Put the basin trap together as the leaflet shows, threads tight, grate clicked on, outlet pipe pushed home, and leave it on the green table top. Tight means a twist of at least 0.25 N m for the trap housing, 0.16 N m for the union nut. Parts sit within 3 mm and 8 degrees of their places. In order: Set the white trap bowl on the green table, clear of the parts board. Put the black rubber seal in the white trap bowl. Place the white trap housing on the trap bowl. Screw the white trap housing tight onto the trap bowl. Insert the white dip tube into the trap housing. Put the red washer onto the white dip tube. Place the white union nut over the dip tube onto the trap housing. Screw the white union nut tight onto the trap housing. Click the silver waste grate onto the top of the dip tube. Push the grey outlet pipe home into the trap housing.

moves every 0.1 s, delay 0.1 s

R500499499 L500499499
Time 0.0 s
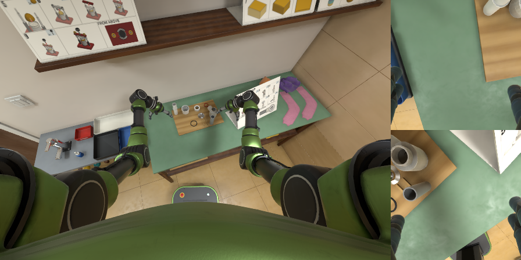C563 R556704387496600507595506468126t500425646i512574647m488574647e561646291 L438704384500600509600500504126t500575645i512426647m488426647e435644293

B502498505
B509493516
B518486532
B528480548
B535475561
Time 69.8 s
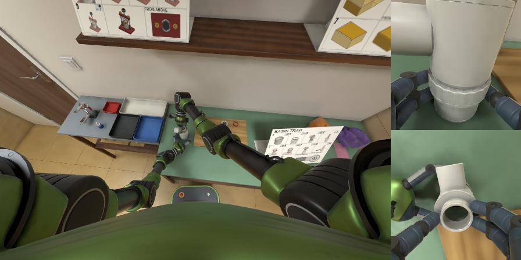C563 R477708363500600500524500597035t500473645i512525647m488525647e522629307 L477735362523524594597500477053t500537645i512464647m488468646e444655258

R501499498500549500500t500513496i500490497m500489496
R501499498500554500500t500522491i500484494m500483493
R501499498500556501500t500524490i500482494m500481493
R500499498500556501500t500524491i500481494m500480494
R500499498500557501500t500523491m500480493
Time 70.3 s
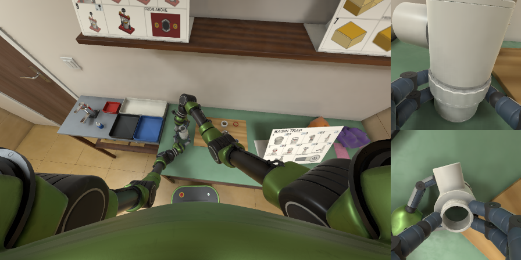C563 R477708363501600500578499563031t500475644i512524646m488524646e530640296 L477735362523524594597500476053t500537645i512464646m488468646e444655258

R500498499500557501500
R500499499501557501500
R500499499501557501500
R499499499501557500500
R499499499501556500500
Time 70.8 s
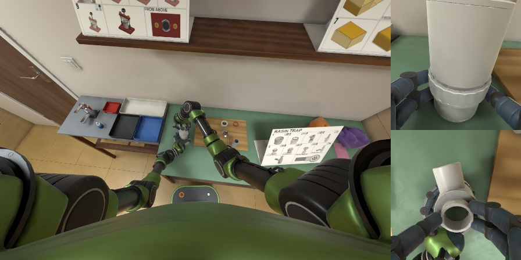C563 R477708363501600499600499491031t500475644i512524646m488524646e535647284 L477735362523524594597500476053t500537645i512465646m488468646e444655258

R499499500501556500500
R500499500501554501500
R499498500502540501500
hold
hold
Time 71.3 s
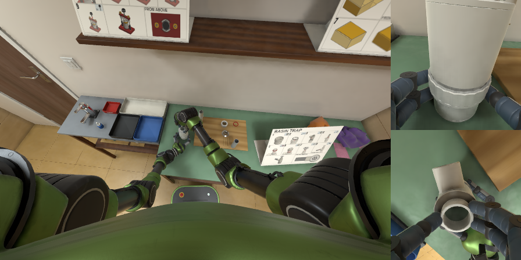C563 R477708363500600499572500430031t500476644i512524646m488524646e536650278 L477735362523524594597500476053t500537645i512464646m488468646e444655259

hold
hold
hold
R501499499500498500500t500517494i500485495m500485495
R501499499500495500500t500506499i500495499m500495499
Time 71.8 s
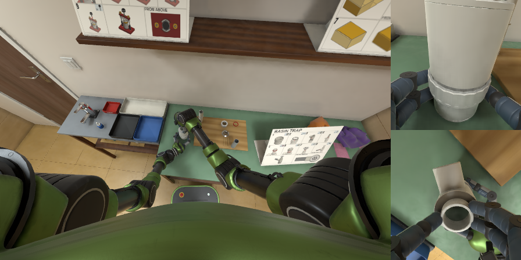C563 R477708363500600500569500427031t500475644i512524646m488524647e536650277 L476735362523524594597500476053t500536645i512464647m488468646e444655259

R501499499500489500500t500499500i500501500m500501500
R500499499500480500500t500498500i500502500m500502500
R501499499500463500500t500497500i500503500m500503500
R501499499500446500500t500497500i500503500m500504500
R501499499500433500500m500503500
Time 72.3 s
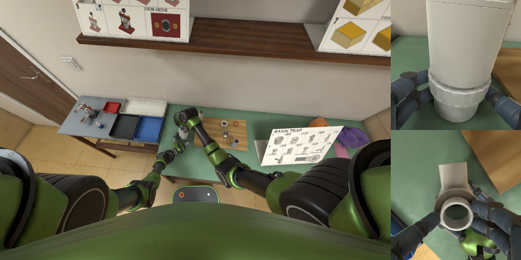C563 R477708363501600500589499454039t500472645i512528647m488527647e536649280 L477735362523524594597500477053t500537645i512464647m488468646e444655259

R500499500500427501500i500502500m500503500
R499498500500425501500t500499500i500502500
R499498500499425501500t500498501
R500498499499424501500
R500498499499424501500
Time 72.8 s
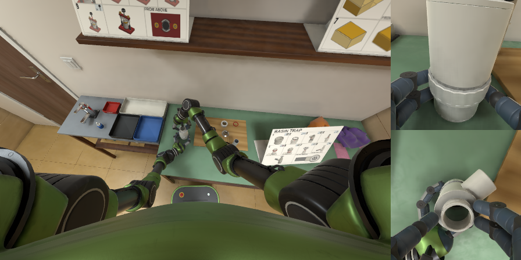C563 R477708363501600501587498549044t500469645i512530647m488530647e531641295 L477735362523524594597500477053t500537645i512464647m488468646e444655258

R501498499499424500500
R501498498498428500500
R501498497498447500500
hold
hold
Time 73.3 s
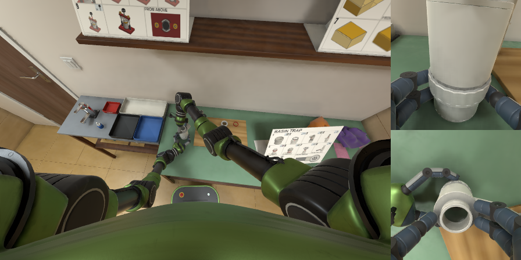C563 R477708363499600500521500598044t500468646i512530647m488530647e522629307 L477735362523524594597500477053t500537645i512464647m488468646e444655258

hold
hold
R501499499
Rt500505500i500496500m500495500
Ri500495500
R501499499500502500500t500506500i500495500m500495500
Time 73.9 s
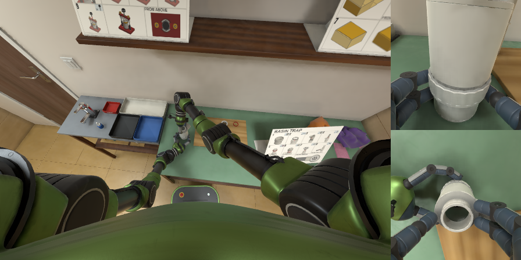C563 R477708363500600500518500598040t500471646i512529647m488528647e521628308 L477735362523524594597500477053t500537645i512464647m488468646e444655258

R501499499500504500500t500506500i500495500m500494500
R501499499500509500500t500501500i500495500m500499500
R501499499501523500500t500502499i500499500m500498499
R501500499501537500500t500511496i500494498m500491497
R501499499500549500500t500520493i500488496m500484495
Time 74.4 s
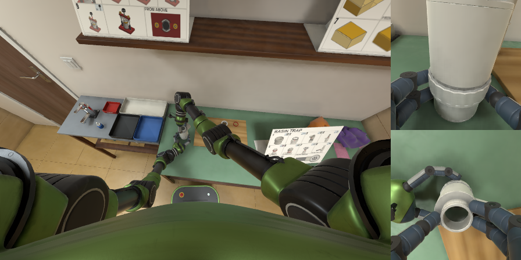C563 R477708363500600500532500595034t500473646i512524647m488526647e524631305 L477735362523524594597500476053t500537645i512464647m488468646e444655258

R501499498500554500500t500525490i500483494m500480493
R501499498500556500500i500482494m500479493
R501499498500557501500
R501498499500557501500
R501498499500557501500
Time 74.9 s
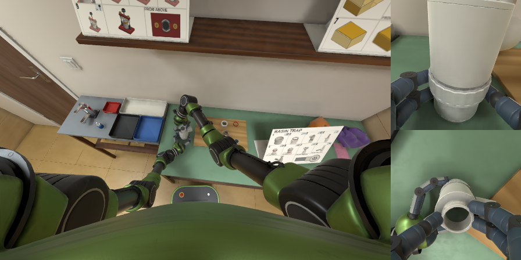C563 R477708363501600500586499550031t500476645i512523646m488525646e531641294 L477735362523524594597501476053t500537645i512465647m488468646e444655258

R500499499500557501500
R500499499501557501500
R500499499501557501500
R500499499501557501500
R500499499501557500500
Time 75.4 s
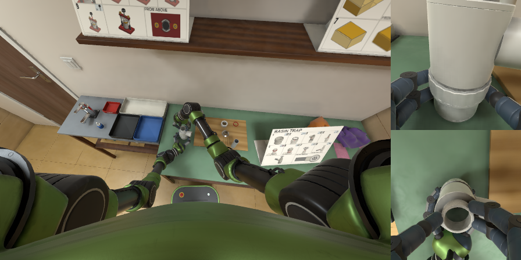C563 R477708363501600499597499477031t500476645i512523646m488525646e535648283 L477735362523524594597501476053t500537645i512464646m488468646e444655258

R500499499501554500500
R500499499502540500500
hold
hold
R500498500
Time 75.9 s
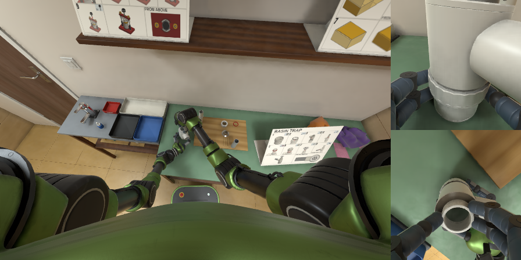C563 R477708363500600500569499428031t500476644i512523646m488525646e536650278 L477735362523524594597500476053t500537645i512464646m488468646e444655259

R500498500500501500500
hold
hold
hold
hold
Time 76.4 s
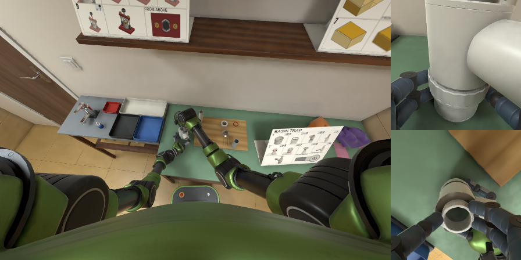C563 R477708364501600500568499427031t500476644i512523646m488525647e536650278 L477735362523524594597500476053t500537645i512464646m488468646e444655259

hold
R500498499
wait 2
R500498499500499500500t500512496i500491497m500489497
R500498499500496500500t500499500i500499500m500499500
R500498499500489501500t500499500i500501500m500501500
R500498499500480501500t500498500i500503500m500503500
R501499498500464501500t500497500i500504500m500504500
R501500498500448500500t500497500
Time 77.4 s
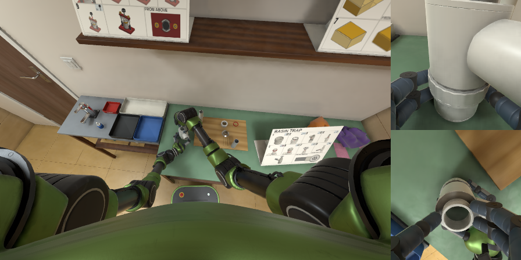C563 R477708364500600500580499441038t500473645i512527647m488529647e536649279 L477735362523524594597500477053t500537645i512464647m488468646e444655259

R501500498500436501500i500502500
R500500499500430501500t500498500i500502500
R499499500500428502500t500499500
R499499500500427502500t500499500
R499498499499427502500t500499501i500501500
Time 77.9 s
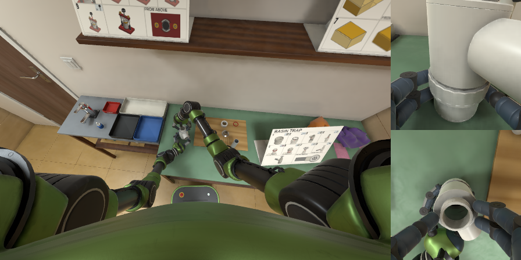C563 R477708363501600500596499526043t500470645i512529647m488531647e533644291 L476735362523524594597500477053t500537645i512464647m488468646e444655259

R500498498499431501500
R500498498499449501500t500499500
Rt500499500
R500499498499488500500
hold
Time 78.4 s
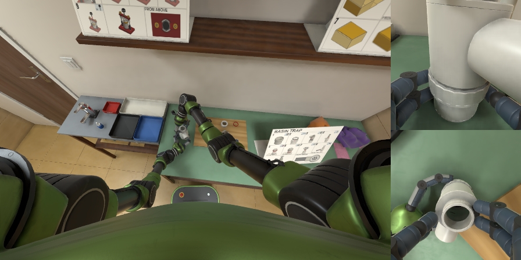C563 R477708363499600500562501579044t500469645i512530647m488531647e527635301 L477735362523524594597500477053t500537645i512464647m488468646e444655258

hold
R501499499
hold
hold
hold
R501500499
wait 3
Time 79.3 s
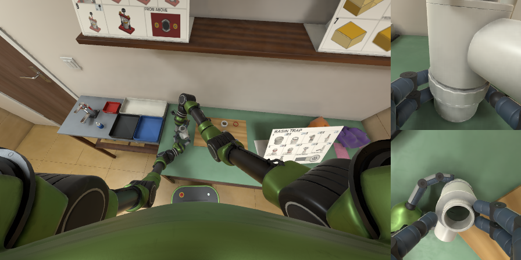C563 R477708363500600499561501579044t500469646i512530647m488531647e527635302 L477735362523524594597500477053t500537645i512464647m488468646e444655258

R501499499500501500500t500504500i500496500m500495500
R501499499500502500500t500505500i500495500m500494500
R501499499500505500500t500505500i500495500
R501499499500509500500t500505500i500495500m500494500
R501499499500521500500t500501500i500495500m500500499
R500500499500533500500t500504499i500497499m500496499
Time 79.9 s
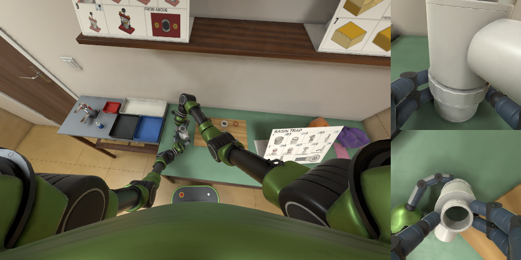C563 R477708363500600499566500575035t500473646i512525647m488526647e528636300 L477735362523524594597500477053t500537645i512464647m488468646e444655258

R500500499500537500500t500514495i500491497m500488496
R500500499500535500500t500522492i500486495m500482495
R500499499501529501500t500524490i500483494m500479493
R500499499501524501500t500519493i500486496m500482495
R500499499501520501500t500520492i500485495m500481494
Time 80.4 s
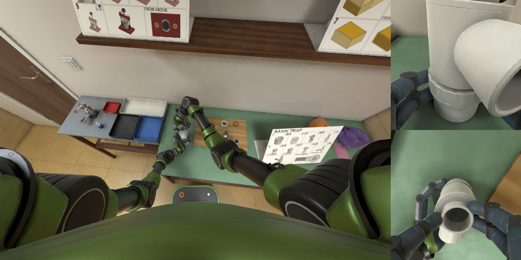C563 R477709363500600499592500540031t500476644i512523646m488525646e532642293 L477735362523524594597500476053t500537645i512464647m488468646e444655258

R500498499500516500500t500521492i500484495m500480494
R501498499500514500500
R501498499500512500500
R501499499500512501500
R500499499500511501500
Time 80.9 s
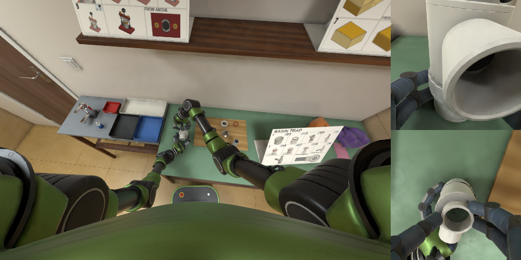C563 R477708363500600500598500520031t500476644i512523646m488525646e533644290 L477735362523524594597500476053t500537645i512464647m488468646e444655258

R500499499500511501500
R500499499500511500500
R500498499501512500500
R500499499501512500500
R500499499500511500500
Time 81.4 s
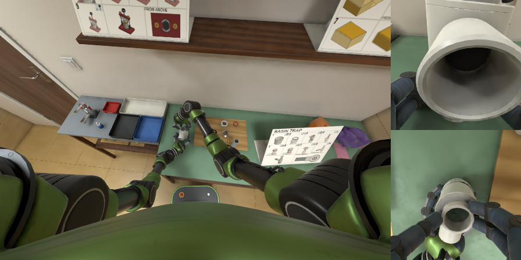C563 R477709363500600500600500504031t500476644i512523646m488526646e534646287 L476735362523524594597500476053t500537645i512464647m488468646e444655258

R500499499500511501500
R500498499500511501500
R501498499500512501500t500522491i500483494m500479493
R501498499500512500500
R500499499500511500500
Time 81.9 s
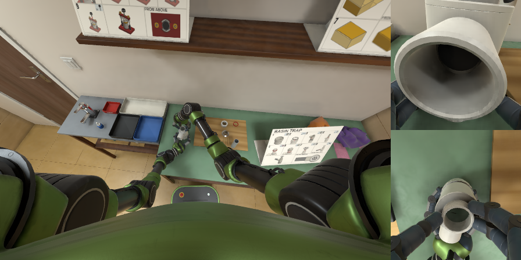C563 R477709363500600500599500489031t500476644i512523646m488525646e535647285 L476735362523524594597500476053t500537645i512464647m488468646e444655258

R500499499501511500500
R500499499501511500500
R500498499501512500500
R500498499500512501500
R501499500500512501500
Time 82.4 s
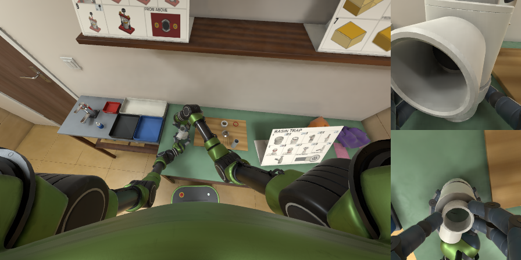C563 R477709364500600500597500474031t500476644i512523646m488526646e535648283 L477735362523524594597500476053t500536645i512464647m488468646e444655259

R501499500500511501500
R501499499500511500500
R500498499500512500500
R500498499500512500500
R500498499501512500500
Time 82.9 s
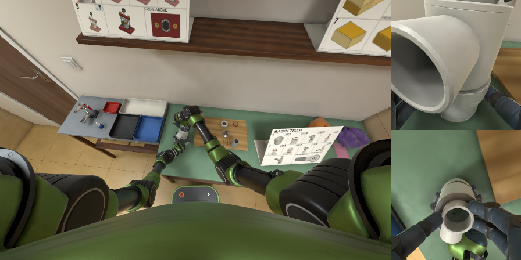C563 R477709364500600500592500460031t500476644i512523646m488526646e536648281 L477735362523524594597500476053t500536645i512464647m488468646e444655259

R500498499501510500500
R500499499501508500500
R500499499500506501500
R501499499500505501500
R500499499500500500500 L500499499500500500500
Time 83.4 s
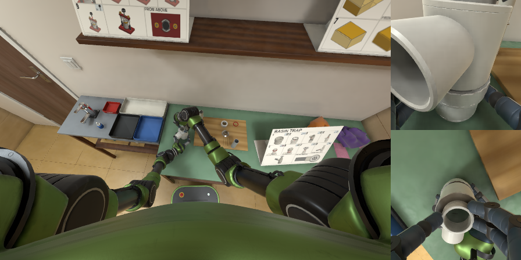C563 R477709364500600500587500451030t500476644i512522646m488526646e536649280 L477735362524524594597500475053t500536645i512463647m488467647e444655259

Li500523495m500522494
R500499499
hold
hold
Rt500520493i500485495
Rt500510497i500493498m500490497
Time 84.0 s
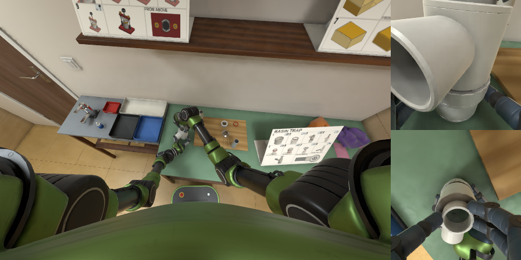C563 R477709364500600500588500452031t500476644i512522646m488526646e536649280 L476735362525524594597500475053t500536645i512464647m488467647e444655259

Rt500499500i500500501m500500501
Rt500498500i500502500m500501500
Rt500498500i500503500m500502500
Rt500497500i500504500m500503500
Rt500491500i500510500m500508499
Rt500491501i500511500
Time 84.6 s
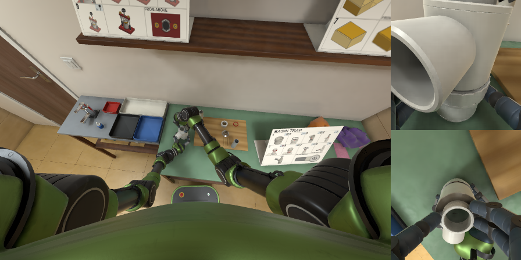C563 R477708364500600500588500452039t500472645i512527646m488529647e536649280 L476735362524524594597500475053t500536645i512464647m488468647e444655259

Rt500493501i500508500m500505500
hold
Rt500498500
R503492501501499500500
R506481504503496500500
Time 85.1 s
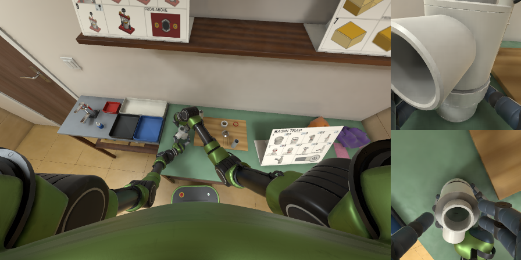C563 R477708364500600500588500452055t500463645i512536646m488536647e536649280 L476735362524524594597500475053t500536645i512464647m488468647e444655259

R518475513509489499500 L501500499
R534476525518479498500
R548480535525470497500
R556484542529464497500
R559486545531462497500
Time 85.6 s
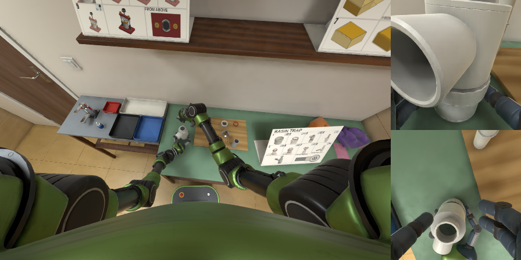C563 R489700374499597523597506478056t500463645i512536646m488536647e541651278 L477735362524524594597500475053t500536645i512464647m488468646e444655259

R560488547531462497500
R554489543529466497500
R545491536524471498500
R531493524517480499500 Lt500476495
R518495513510488499500
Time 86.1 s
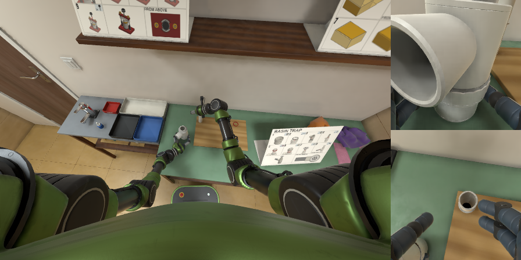C563 R508696390485584552597503524056t500463645i512536646m488536647e548651280 L476735362524524594597500475053t500536645i512464647m488468646e444655259

hold
hold
hold
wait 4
R499500499
hold
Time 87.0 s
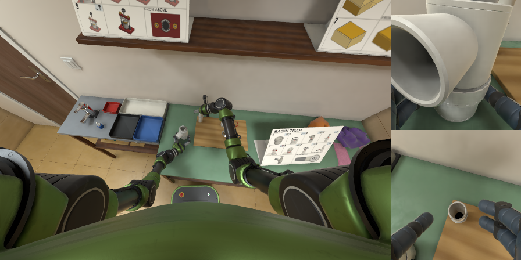C563 R510695392483582555596501528056t500463645i512536646m488536647e549650281 L477735362524524594597500475053t500536645i512464647m488468646e444655259

hold
hold
R500501500
R499513504
R498526508
R498534508
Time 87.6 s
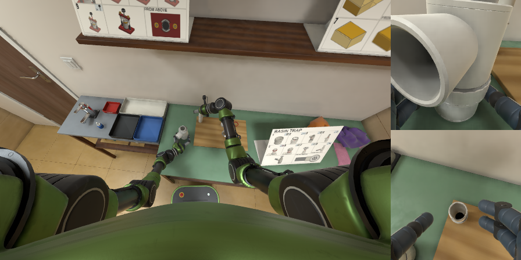C563 R510697393483582555596501528056t500463645i512536646m488536647e549650282 L477735362524524594597500475053t500536645i512464647m488468646e444655259

R498533506501499499500
R499527503
R500521500
R500513499500500500500
hold
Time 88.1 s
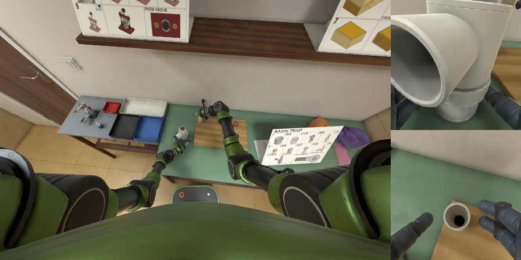C563 R509709395483582555596500529056t500463645i512536646m488536647e548649285 L477735362524524594597500475053t500536645i512464647m488468646e444655259

hold
hold
hold
Rt500504500i500496500m500496500
Rt500505500i500495500m500495500
Rt500505500m500495500
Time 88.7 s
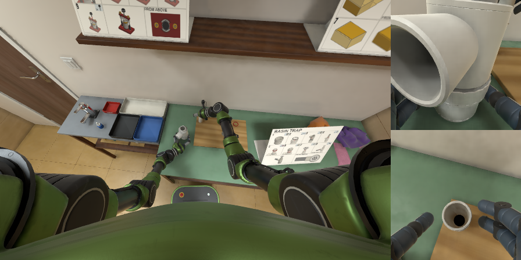C563 R509710395483582555596500529050t500466645i512533646m488533647e548649285 L477735362524524594597500475053t500536645i512464647m488468646e444655259

Rt500505500i500496500m500495500
Rt500505500i500495500m500494500
Rt500505500m500494500
Rt500505500i500496500m500494500
Rt500505500i500496500m500494500
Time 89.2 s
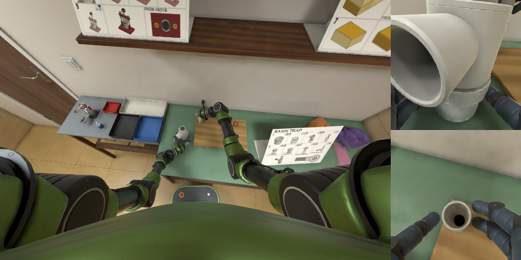C563 R509710395483582555596500529036t500473645i512527646m488525647e548649285 L477735362524524594597500475053t500536645i512464647m488468646e444655259

Rt500505500i500496500m500494500
Rt500505500i500496500m500494500
Rt500505500i500496500m500498499
Rt500499500i500496500m500499499
Ri500496500
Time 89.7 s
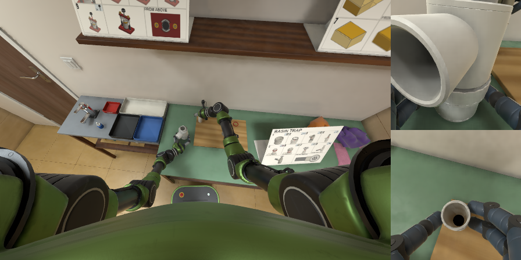C563 R509710395483582555596500529028t500477646i512522646m488522647e548649285 L477735362524524594597500475053t500536645i512464647m488468646e444655259

R500498499t500506498i500498499m500494498
R500496499t500513496i500496499m500491498
R498486498
R493475495500498500500t500510497i500494498
R480463488500494500500i500493498m500491498
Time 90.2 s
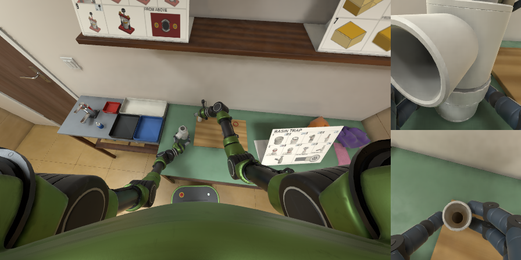C563 R509707395483582555596500529025t500479645i512522647m488521647e548649284 L476735362524524594597500475053t500536645i512464647m488468646e444655259

R467456480500490500500m500490497
R455452473500487500500
R450451470500486500500
R447451469500485500500t500510497i500492498m500489497
R448453470500485500500t500512496i500491497m500488496
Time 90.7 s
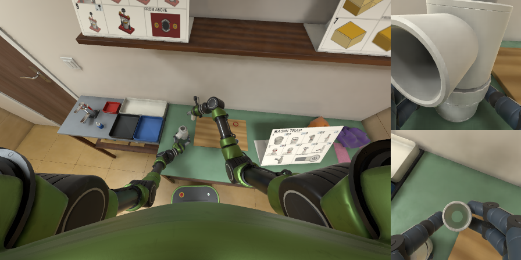C563 R493689386475582552590500544024t500479645i512522646m488520647e545650281 L477735362524524594597500475053t500536645i512464647m488468646e444655259

R455459474500487500500
R465468479500490500500i500491497
R478479486500493501500
hold
hold
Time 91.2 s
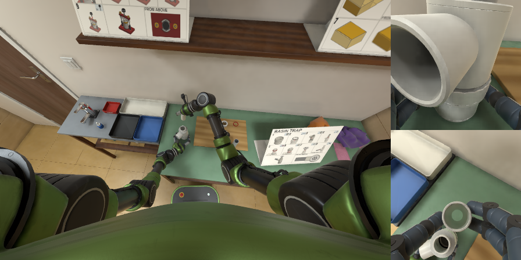C563 R479678378468582548583500555024t500479645i512521646m488520647e542649282 L477735362524524594597500475053t500537645i512464647m488468646e444655259

hold
hold
hold
R500500494499500499500
R499500488498500498500
R499500480497500497500
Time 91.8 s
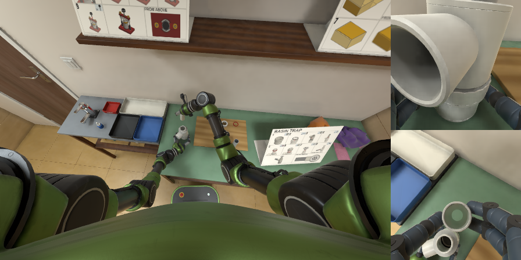C563 R479677377468582547583500556024t500479645i512521646m488520647e542650281 L477735362524524594597500475053t500536645i512464647m488468646e444655259

R498500473497500496500
R498500470496500496500
R498501468496500496500
R498501471496500496500
R499502476497500497500
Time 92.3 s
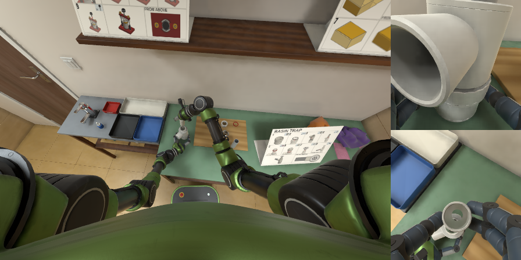C563 R478678366473586543583498556024t500479645i512521646m488520647e542652275 L477735362524524594597500475053t500536645i512464647m488468646e444655259

R499503484498500498500
R500504491
hold
hold
hold
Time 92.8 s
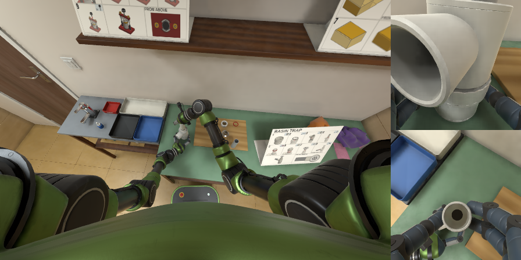C563 R478679362474587542583498556024t500479645i512521646m488520647e543652273 L477735362524524594597500475053t500536645i512464647m488468646e444655259

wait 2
R500500498
R500501498499500499500
R500502498
R500504499
R501505499
R501505499
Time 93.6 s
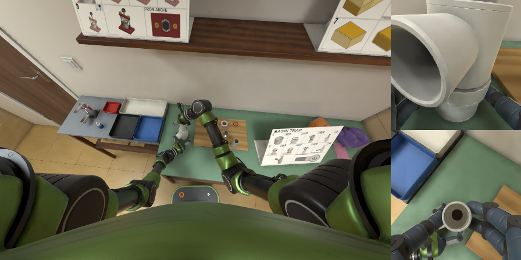C563 R478681362475588541583498556024t500479645i512521646m488520647e542652273 L477735362524524594597500475053t500536645i512464647m488468646e444655259

R501505499
R500505499
hold
Rt500511497m500488496
hold
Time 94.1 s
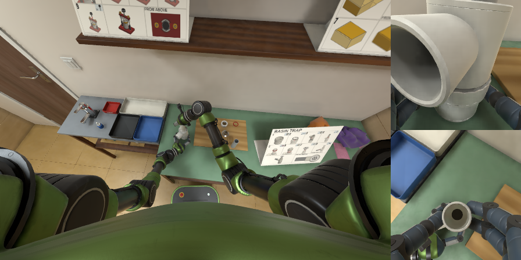C563 R478682362475588541583498556024t500479645i512521646m488520647e543652273 L477735362524524594597500475053t500536645i512464647m488468646e444655259

hold
R501504499
R501510499
R501519499
R501526499501500501500
